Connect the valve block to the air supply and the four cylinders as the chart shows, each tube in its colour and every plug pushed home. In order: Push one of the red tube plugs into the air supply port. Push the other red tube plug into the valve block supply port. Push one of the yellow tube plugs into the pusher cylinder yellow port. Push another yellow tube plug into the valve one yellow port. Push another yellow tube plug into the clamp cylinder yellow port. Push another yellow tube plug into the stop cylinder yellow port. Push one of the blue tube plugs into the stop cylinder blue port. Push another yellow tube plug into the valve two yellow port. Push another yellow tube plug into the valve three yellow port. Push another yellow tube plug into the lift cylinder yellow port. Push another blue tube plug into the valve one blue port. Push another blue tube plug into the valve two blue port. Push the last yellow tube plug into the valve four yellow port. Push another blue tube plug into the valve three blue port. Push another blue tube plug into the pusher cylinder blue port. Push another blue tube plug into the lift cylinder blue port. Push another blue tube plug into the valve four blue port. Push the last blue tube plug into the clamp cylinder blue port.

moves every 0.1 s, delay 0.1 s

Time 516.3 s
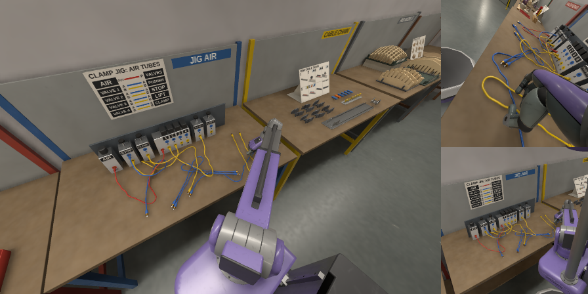C547 R554693416508600495403507478011t517526604i517569605m506536586r491531579l482532570e567638405

hold
hold
hold
hold
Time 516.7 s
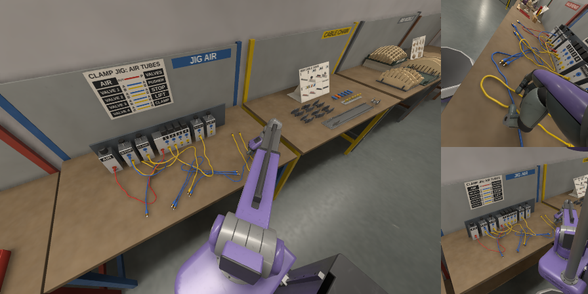C547 R554693416508600495403507478011t517526604i517569605m506536586r491531579l482532570e567638405

hold
hold
hold
hold
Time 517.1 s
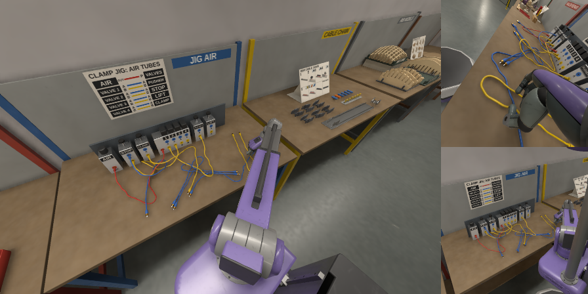C547 R554693416508600495403507478011t517526604i517569605m506536586r491531579l482532570e567638405

hold
hold
hold
hold
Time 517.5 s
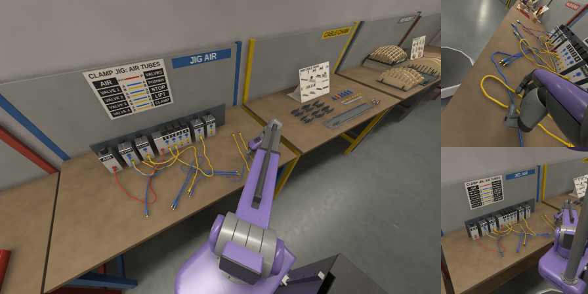C547 R554693416508600495403507478011t517526604i517569605m506536586r491531579l482532570e567638405

hold
hold
hold
hold
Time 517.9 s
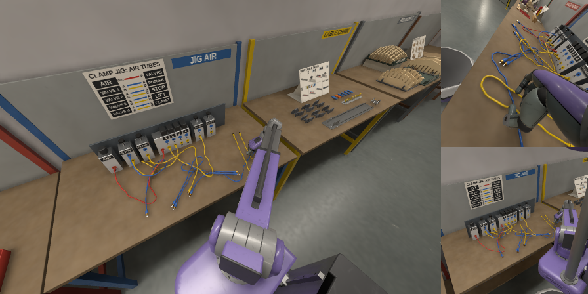C547 R554693416508600495403507478011t517526604i517569605m506536586r491531579l482532570e567638405

hold
hold
hold
hold
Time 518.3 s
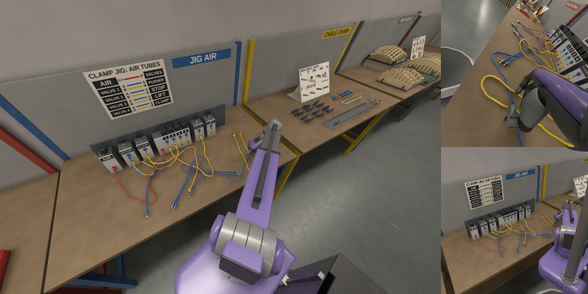C547 R554693416508600495403507478011t517526604i517569605m506536586r491531579l482532570e567638405

hold
hold
hold
hold
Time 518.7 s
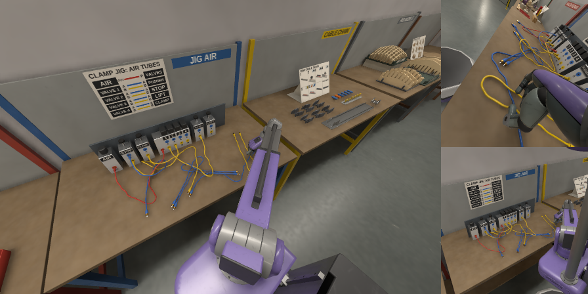C547 R554693416508600495403507478011t517526604i517569605m506536586r491531579l482532570e567638405

hold
hold
hold
hold
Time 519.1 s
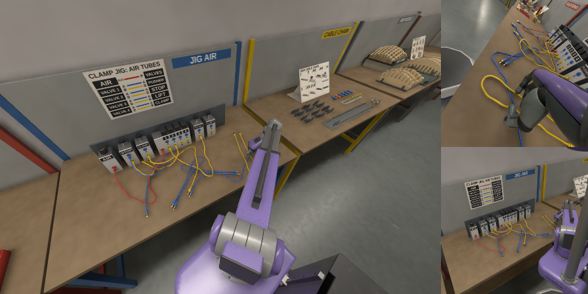C547 R554693416508600495403507478011t517526604i517569605m506536586r491531579l482532570e567638405

hold
hold
hold
hold
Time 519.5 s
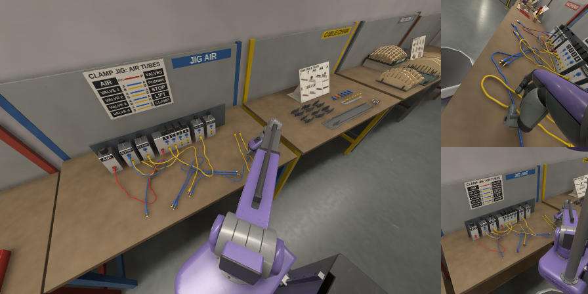C547 R554693416508600495403507478011t517526604i517569605m506536586r491531579l482532570e567638405

hold
hold
hold
hold
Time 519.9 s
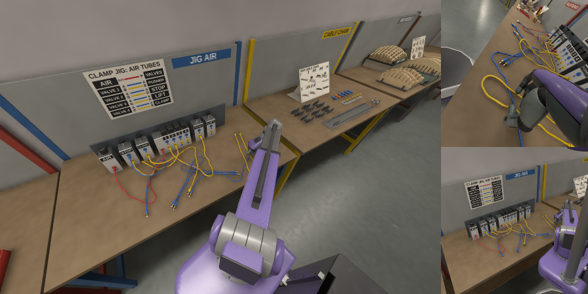C547 R554693416508600495403507478011t517526604i517569605m506536586r491531579l482532570e567638405

hold
hold
hold
hold
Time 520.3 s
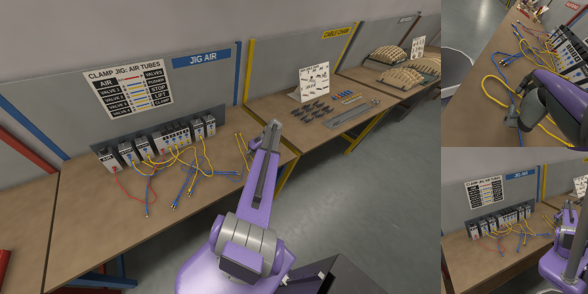C547 R554693416508600495403507478011t517526604i517569605m506536586r491531579l482532570e567638405

hold
R498499503500505500500
R497499507500511500500
R495499511500519500500
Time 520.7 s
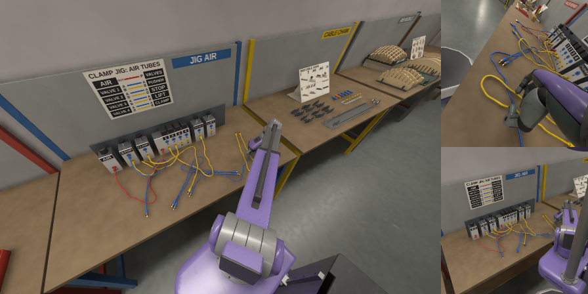C547 R554693417508600494402507483011t517526604i517569605m506536586r491531579l482532570e567638405

R494498513500523500500
R492497515500527501500
R492497516501528501500
R492497516501529501500
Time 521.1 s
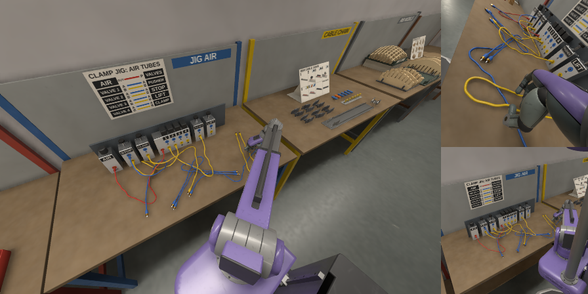C547 R551693423505600492401506515011t517526604i517569605m506536586r491531579l482532570e567638403

R492498516501530500500
R491497517501530501500
R491498517501530501500
R492497517501530501500
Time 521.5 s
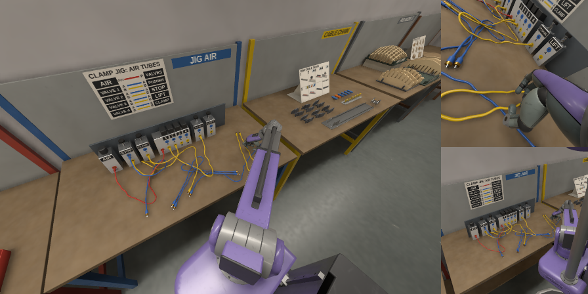C547 R548692429501600491414505551011t517526604i517569605m506536586r491531579l482532570e564637399

R492498516501530500500
R492497516501530500500
R491497516502529500500
R491497516502529500500
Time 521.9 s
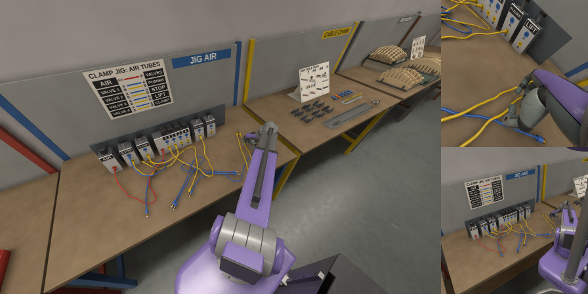C547 R545691435497600491440505580011t517526604i517569605m506536586r491531579l482532570e558637396

R491497515502529500500
R491497515501530500500
R491497516501530500500
R491497517501530500500
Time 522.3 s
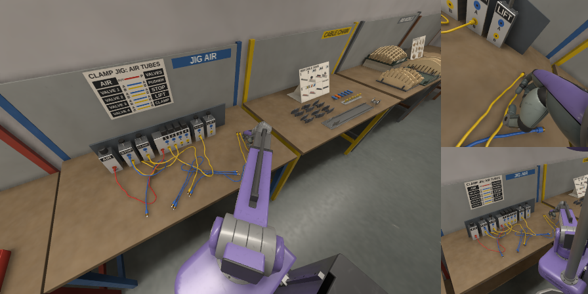C547 R542690441494600494474504596011t517526604i517569605m506536586r491531579l482532570e549636395

R490497517501530499500
R490498516501529499500
R491500516502529499500
R492502515502530499500
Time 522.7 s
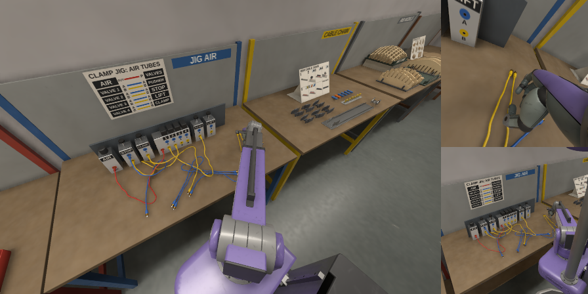C547 R539690448492600497511503599011t517526604i517569605m506536586r491531579l482532570e538636396

R491504515501530499500
R491505515501530499500
R491506516501529499500
R491506516501529499500
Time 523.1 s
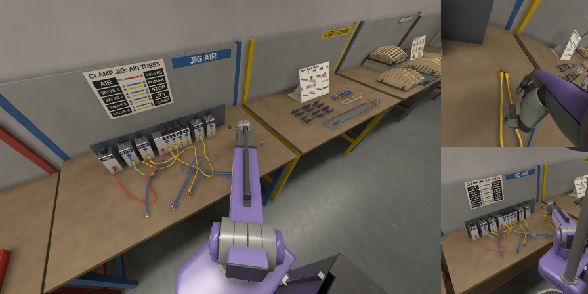C547 R535692454492600502548502588011t517526604i517569605m506536586r491531579l482532570e527638402

R490506516500529499500
R490506516500530499500
R490506516500530499500
R490506516500530498500
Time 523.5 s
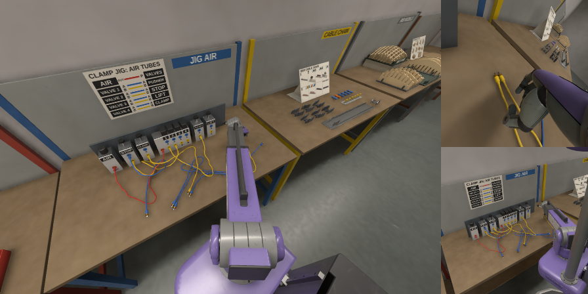C547 R532694460494600505577502564011t517526604i517569605m506536586r491531579l482532570e516640412

R490506516500529499500
R491505515500526499500
R494504513500522499500
R495503509500517499500
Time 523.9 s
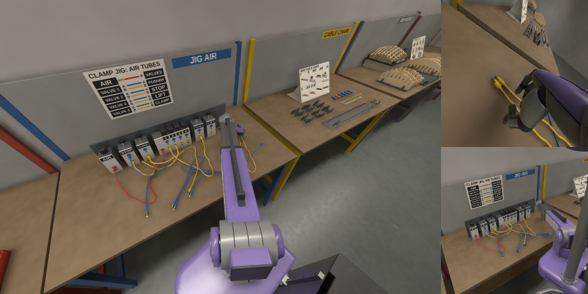C547 R529696466497600506594501534011t517526604i517569605m506536586r491531579l482532570e507642425

R496502507500513499500
R498501503500507500500
R499500501500503500500
hold
